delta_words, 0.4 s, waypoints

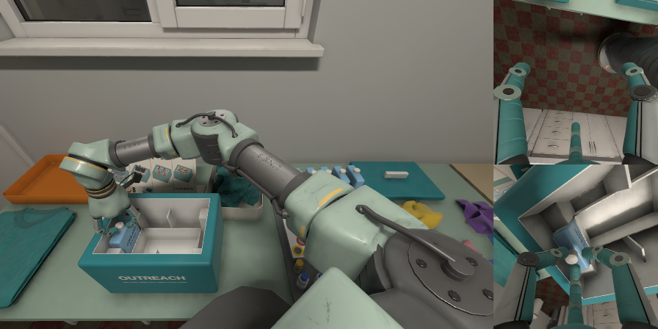R -356 527 340, -11 99 2, 52 7 -85, 24, tips 0 -21 145, 17 9 145, -18 9 145. L -603 188 -67, 0 100 0, 79 0 62, 142, tips 0 82 147, 71 -41 147, -71 -41 147. Base. Head -38 41. Camera 729, 0 66 75, 100 0 0

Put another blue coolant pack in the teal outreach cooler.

R right 10 up 44 away 4 open 6t500497501i503502501m497502501 L right 1 tipaway 0 B500500500 E501500
